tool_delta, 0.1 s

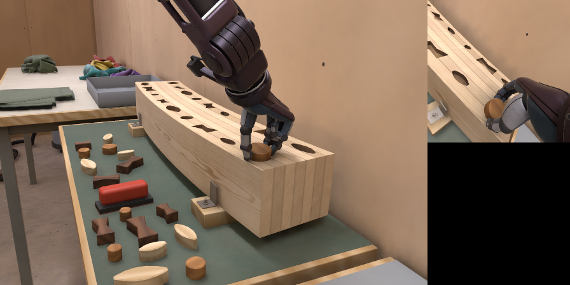R 77 206 601, -7 99 11, 78 -1 62, 34, tips 12 15 104, 20 61 105, 5 62 105, -9 36 49, -18 34 44. Base. Camera 1126, 0 31 95, 100 -1 0

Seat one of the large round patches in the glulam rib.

R501500497500500500485t501508499i499497500m500497500r500500500l500500500 B500500500
